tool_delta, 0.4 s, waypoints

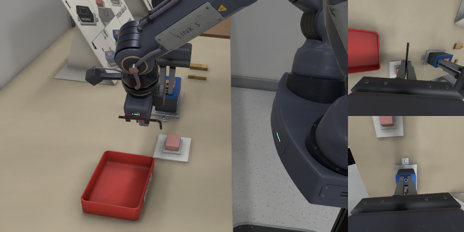R 8 447 820, 1 100 0, -100 1 10, 9. L -39 433 649, 4 91 42, 11 -42 90, 4. Base. Camera 521, 3 54 84, 100 -6 0

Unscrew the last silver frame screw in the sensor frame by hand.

R499501502500500395498 L501500500500501500496 B500500501
